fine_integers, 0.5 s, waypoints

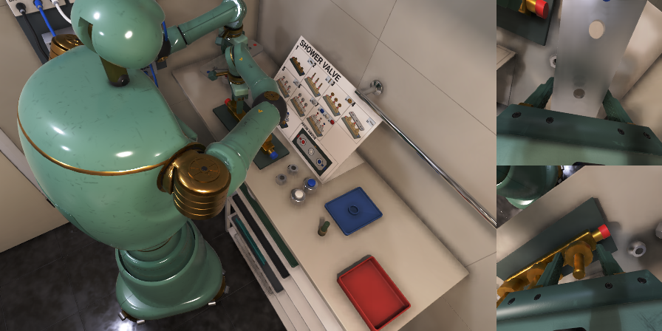R 495 97 869, 0 0 -100, 48 88 0, 61. L 615 251 908, 0 0 -100, 0 100 0, 84. Base. Camera -110 -510 1762, 42 36 -84, 71 -70 6
49453,9729,86901,-7844,-30414,6,6099,61475,25113,90811,29,31399,72,8352,0,0,0

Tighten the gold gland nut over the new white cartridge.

49445,9811,86860,7775,-30413,66,6099,61468,25112,90897,30,31397,79,7340,1,-2,-1
